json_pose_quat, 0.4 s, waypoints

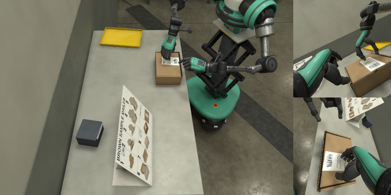R 548 26 116, -14 -9 -99, 83 53 -17, 54, tips 15 13 125, 21 82 125, 4 81 126, -12 81 121, -27 83 109. L 560 199 162, 35 -59 -73, -61 45 -65, 45, tips 15 -6 125, 15 -88 126, 7 -44 74, -10 -40 66, -21 -39 60. Base. Camera 1288 1057 1208, -30 -56 -77, -88 48 0
{"right": {"position": [0.548, 0.026, 0.116], "rotation": [0.041, -0.477, -0.875, 0.074], "gripper": 0.054, "thumb": [0.015, 0.013, 0.125], "index": [0.021, 0.082, 0.125], "middle": [0.004, 0.081, 0.126], "ring": [-0.012, 0.081, 0.121], "little": [-0.027, 0.083, 0.109]}, "left": {"position": [0.560, 0.199, 0.162], "rotation": [0.043, -0.378, 0.849, -0.366], "gripper": 0.045, "thumb": [0.015, -0.006, 0.125], "index": [0.015, -0.088, 0.126], "middle": [0.007, -0.044, 0.074], "ring": [-0.010, -0.040, 0.066], "little": [-0.021, -0.039, 0.060]}, "base": [0.000, 0.000, 0.000]}

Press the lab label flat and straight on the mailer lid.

{"right": {"position": [0.527, 0.038, 0.089], "rotation": [0.043, -0.477, -0.875, 0.076], "gripper": 0.053, "index": [0.021, 0.080, 0.125], "little": [-0.028, 0.082, 0.109]}, "left": {"position": [0.592, 0.243, 0.178], "rotation": [0.052, -0.384, 0.869, -0.309], "gripper": 0.047, "thumb": [0.016, -0.004, 0.124], "index": [0.015, -0.089, 0.126], "ring": [-0.010, -0.040, 0.067]}}
